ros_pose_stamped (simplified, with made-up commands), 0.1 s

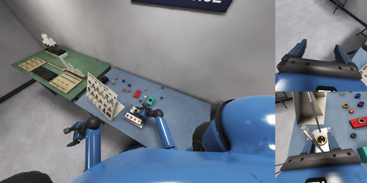R 450 -90 885, 56 61 -55, 74 -67 1, 42. L 320 365 1001, 0 82 -57, 100 0 0, 94. Base. Camera 102 -18 1646, 58 -14 -80, -24 -97 0
right_pose: {position: {x: 0.4502, y: -0.0904, z: 0.8845}, orientation: {x: -0.805, y: -0.358, z: -0.435, w: 0.188}}
right_gripper: {position: 0.0422}
left_pose: {position: {x: 0.3201, y: 0.3649, z: 1.0014}, orientation: {x: -0.627, y: -0.627, z: -0.328, w: 0.324}}
left_gripper: {position: 0.0940}
base: {forward: 0.0000, left: 0.0000, turn_left: 0.000}

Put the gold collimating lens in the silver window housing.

right_pose: {position: {x: 0.4497, y: -0.0902, z: 0.8836}, orientation: {x: -0.805, y: -0.359, z: -0.434, w: 0.188}}
right_gripper: {position: 0.0442}
left_pose: {position: {x: 0.3204, y: 0.3647, z: 1.0015}, orientation: {x: -0.627, y: -0.627, z: -0.328, w: 0.324}}
base: {forward: -0.0001, left: -0.0001, turn_left: 0.000}
